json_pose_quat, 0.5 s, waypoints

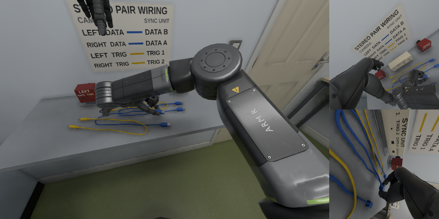R 518 -96 43, -25 -70 -67, 94 -34 0, 4, tips 15 34 124, 15 60 126, 6 45 63, -10 42 56, -22 41 51. L 504 31 357, 0 0 -100, -100 0 0, 96, tips 15 12 123, 21 -106 124, 4 -106 125, -13 -107 122, -28 -104 102. Base. Camera 130 -21 395, 73 -20 -66, -24 -97 3
{"right": {"position": [0.518, -0.096, 0.043], "rotation": [0.236, 0.746, 0.526, -0.332], "gripper": 0.004, "thumb": [0.015, 0.034, 0.124], "index": [0.015, 0.060, 0.126], "middle": [0.006, 0.045, 0.063], "ring": [-0.010, 0.042, 0.056], "little": [-0.022, 0.041, 0.051]}, "left": {"position": [0.504, 0.031, 0.357], "rotation": [0.001, 0.708, -0.707, -0.001], "gripper": 0.096, "thumb": [0.015, 0.012, 0.123], "index": [0.021, -0.106, 0.124], "middle": [0.004, -0.106, 0.125], "ring": [-0.013, -0.107, 0.122], "little": [-0.028, -0.104, 0.102]}, "base": [0.000, 0.000, 0.000]}

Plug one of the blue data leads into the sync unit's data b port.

{"right": {"position": [0.535, -0.096, 0.046], "rotation": [0.292, 0.638, 0.655, -0.280], "gripper": 0.000, "thumb": [0.016, 0.044, 0.122], "index": [0.017, 0.051, 0.123], "little": [-0.021, 0.041, 0.051]}, "left": {"position": [0.503, 0.031, 0.358], "rotation": [0.000, 0.708, -0.707, 0.000]}}
